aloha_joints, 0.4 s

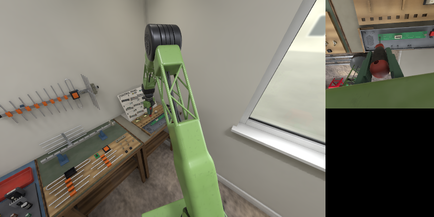R joints -4 36 104 -1 40 -40, 830 55 164, -1 -1 -100, 70 -71 0, 32. Torso joints 615. Base. Camera 25 170 760, 79 -23 -56, -28 -96 0
[-0.073, 0.632, 1.818, -0.009, 0.699, -0.697, 0.31, 0.615, 0.000, 0.000, 0.000]

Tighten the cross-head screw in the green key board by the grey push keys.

[-0.072, 0.636, 1.820, -0.004, 0.694, -0.272, 0.00, 0.615, 0.000, 0.000, 0.000]
